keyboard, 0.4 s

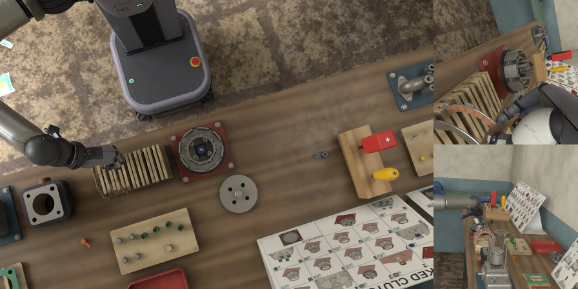R -267 1003 60, 11 93 -36, 95 0 30, 5, tips 12 27 104, 13 52 105, 5 36 62, -8 33 55. Base. Camera 1122, 0 99 11, 100 0 0

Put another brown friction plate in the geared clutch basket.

> x5 thumb 0 4 0 index 0 -5 0
